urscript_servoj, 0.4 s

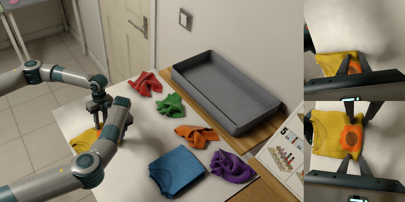R joints 90 13 -96 62 -78 89 -49, 704 -66 18, -17 5 -98, 98 12 -16, 35. L joints 84 19 -84 72 94 -91 -29, 683 66 20, -14 -12 -98, 98 13 -16, 35. Torso joints 575. Base. Camera 439 -799 1115, 37 58 -73, 84 -54 0
servoj([1.5700, 0.2343, -1.6788, 1.0791, -1.3658, 1.5453, -0.8582]) # right
rq_move(185) # right
servoj([1.4666, 0.3256, -1.4695, 1.2537, 1.6389, -1.5893, -0.5079]) # left
rq_move(185) # left
set_torso([0.575])
set_base([0.000, 0.000, 0.0000])

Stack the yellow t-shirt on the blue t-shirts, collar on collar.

servoj([1.5675, 0.2516, -1.6804, 1.1224, -1.3680, 1.5374, -0.8328]) # right
rq_move(224) # right
servoj([1.4614, 0.3362, -1.4685, 1.2888, 1.6367, -1.5862, -0.4833]) # left
rq_move(225) # left
set_base([0.000, 0.000, -0.0001])
